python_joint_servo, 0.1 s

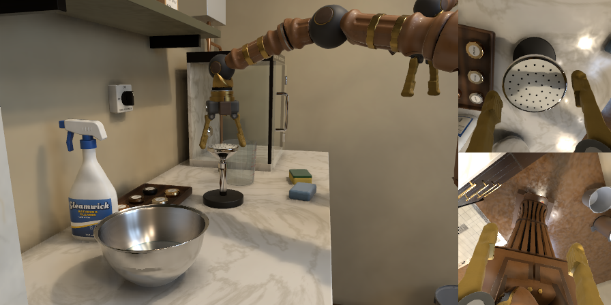R joints 135 6 75 111 130 69 -89, 296 40 320, 0 0 -100, 0 -100 0, 100. L joints 109 13 -31 43 28 -69 130, 593 471 175, 0 0 -100, -29 -96 0, 100. Torso joints 529. Camera -249 924 349, 85 -48 -21, -49 -87 0
right.servo_j([2.356, 0.107, 1.311, 1.938, 2.275, 1.213, -1.550])
right.gripper.move(0.100)
left.servo_j([1.896, 0.228, -0.546, 0.749, 0.488, -1.205, 2.264])
left.gripper.move(0.100)
torso.move(0.529)

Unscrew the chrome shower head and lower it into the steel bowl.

left.servo_j([1.915, 0.258, -0.459, 0.746, 0.383, -1.194, 1.678])
